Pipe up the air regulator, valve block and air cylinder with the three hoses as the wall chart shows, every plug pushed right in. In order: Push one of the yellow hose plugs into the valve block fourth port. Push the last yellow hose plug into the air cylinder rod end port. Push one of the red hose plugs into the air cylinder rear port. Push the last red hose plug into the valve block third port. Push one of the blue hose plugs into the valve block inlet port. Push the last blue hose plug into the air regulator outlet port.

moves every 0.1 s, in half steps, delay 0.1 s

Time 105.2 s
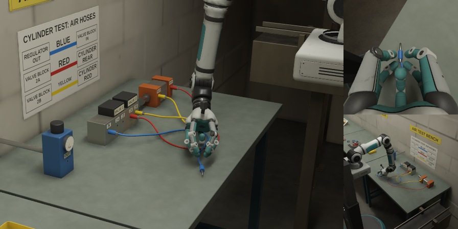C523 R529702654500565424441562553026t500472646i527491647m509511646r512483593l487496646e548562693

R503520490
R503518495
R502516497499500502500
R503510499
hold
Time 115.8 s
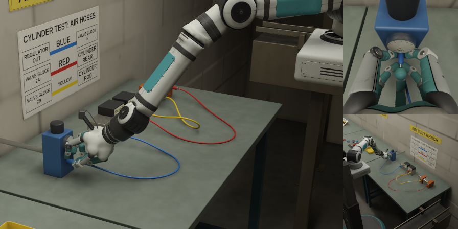C523 R434698631430566527571561536025t500472646i528492648m503512645r512483593l488500645e543581634

hold
Ri498495500
Ri498495498
R482490511
R485486510
hold
R482488511
R482492511
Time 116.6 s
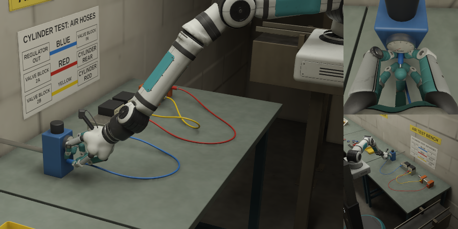C523 R434698631430566527571561535025t500472646i526492646m502512645r512483593l487500645e543580634

R481496510
R481498510
hold
hold
R489496508
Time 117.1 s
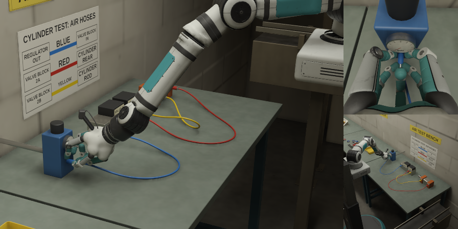C523 R434698631430566527571561535024t500472646i527491646m503511645r512483593l488499645e543581634

R498498503
R507500499
R511502497i500502500
R510500499i500504500m489488490l517508488
Ri501505500l515510489
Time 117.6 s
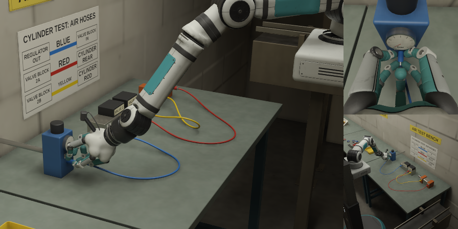C523 R435699631429566527571561536023t500472646i527490647m507507644r512483593l491495644e543580633

Ri500501500
Rm487490490
Ri500498500m500501498l500501497
Rm506508500l491497500
Rl491497500
Rm505508500l491497500
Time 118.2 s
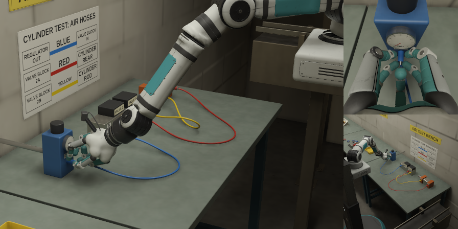C523 R435699631429565527570561536027t500472646i527491647m510511644r512483593l486493644e544580633

Rm503505501l493499501
Rm500502502l498501502
hold
Rm498499502l502502502
hold
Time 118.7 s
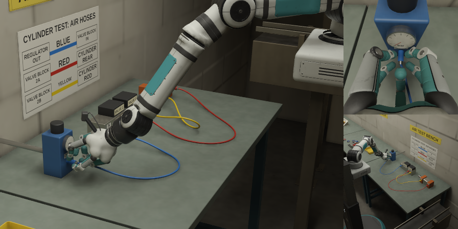C523 R435699631429565527570561536030t500472646i527491647m512516646r512483593l481493646e544580633

hold
hold
Rm497496500l505502500
hold
hold
hold
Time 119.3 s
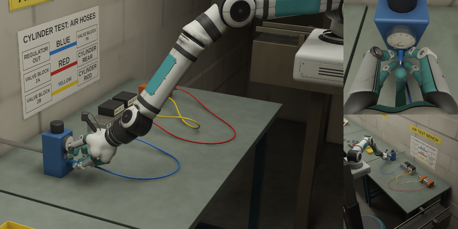C523 R435699631429565527570561536026t500472646i527491647m509512647r512483593l486495647e544580633

hold
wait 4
R513490498
R525480493
R531468490
R534458489
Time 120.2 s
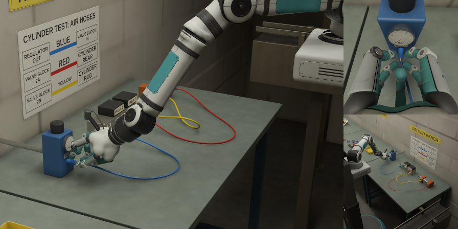C523 R439695629429565527570562536026t500472646i527491647m508511647r512483593l487496647e544574632

R536442488499500497500
R542428487498500495500
R546416484498500492500
R548410484497502489500
R548408484495502488500
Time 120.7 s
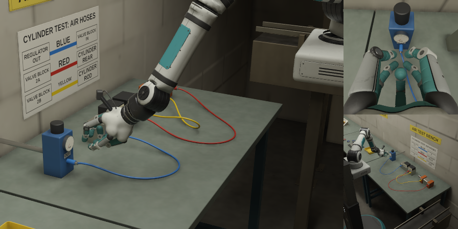C523 R451676625433569526573558535026t500472646i527491647m508511647r512483593l487496647e550550630

R546414484495500488500
R535434490496500491500
R525456493
R513476498
R504490500
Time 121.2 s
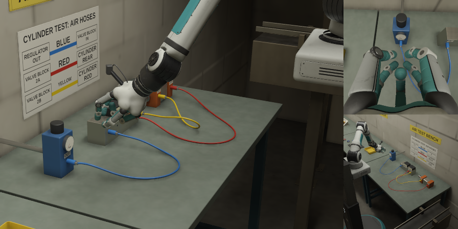C523 R459660622437574524577555533026t500472646i527491647m508511647r512483593l487496647e558534631

hold
hold
Rt500486500i512496500m506508500r499501510l491497500
Rt500471502i517495502r497504515
Rt500469502i519494503m507509501r495507518l489496501
Rt500472499i519494501m509512502r494508517l486495502
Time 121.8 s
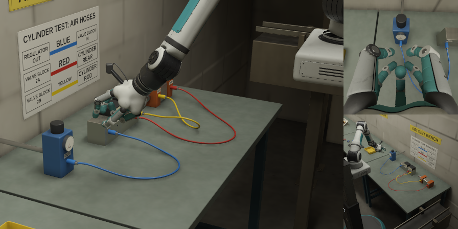C523 R459661622437574524577555533043t500452648i539487648m513517647r511485604l480494646e558534631

Ri517494499m509513502r493510516l485495502
Ri516495498m509513502r492511516l485495502
Ri514495498m510514501r492512515l484495501
Ri509497499m510514501r491513514l484495501
Rm510513500r490514513l484495500
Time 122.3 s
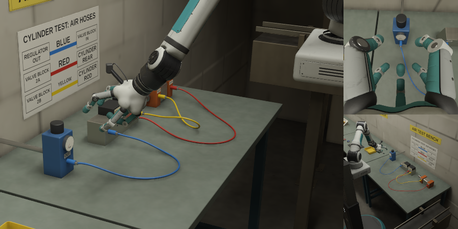C523 R459661622437574524577555533060t500431646i563479647m526535649r500500629l459486649e558534631

Rm509513499r489515512l484495499
Rm509512497r488516510l485495497
Rm508511497r488517508l487496497
Rr487517507
Rr487517505
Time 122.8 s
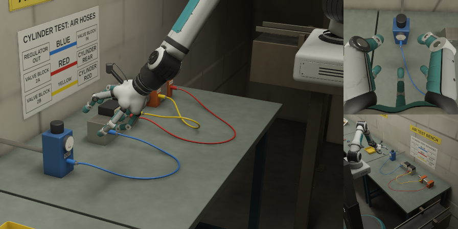C523 R459661622437574524577555533094t500430646i566479647m539554647r483523645l437479647e558534631

Rr488516503
Rr490515501
Rr490514499
Rr491513498
Rr491512497
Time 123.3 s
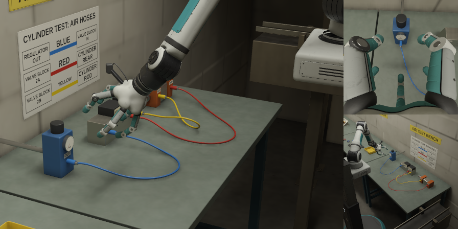C523 R459661622437574524577555533115t500431646i566479647m541556646r466546649l434479646e558534631

Rr494508498
hold
hold
hold
hold
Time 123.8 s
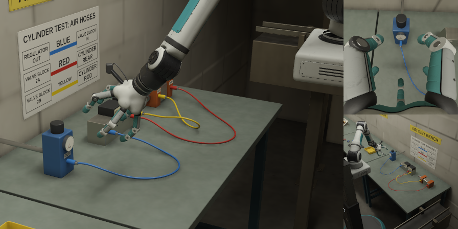C523 R459661622437574524577555533122t500431646i566479647m541556646r459556647l434479646e558534631

hold
hold
hold
hold
hold
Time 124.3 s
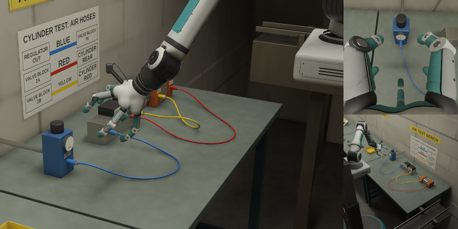C523 R459661622437574524577555533122t500431646i566479647m541556646r459556647l434479646e558534631

done
